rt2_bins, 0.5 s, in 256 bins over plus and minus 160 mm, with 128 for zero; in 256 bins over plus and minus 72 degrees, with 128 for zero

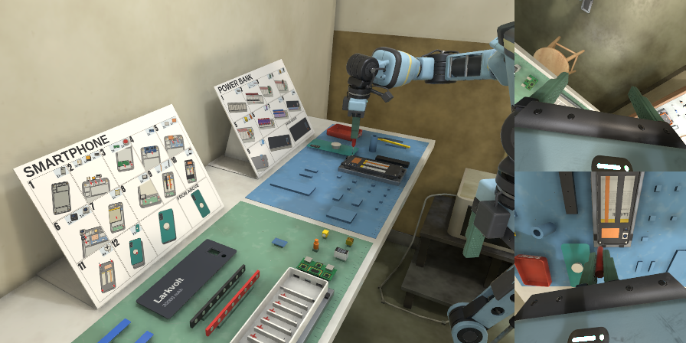R 437 -380 924, 0 -1 -100, 14 99 -1, 11. L 290 389 1041, 0 0 -100, -25 97 0, 110. Base. Camera 530 855 1418, 15 -87 -46, -98 -17 0

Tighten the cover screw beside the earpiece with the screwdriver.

0 127 128 125 128 128 128 239 128 128 128 128 128 128 0 128 128 128
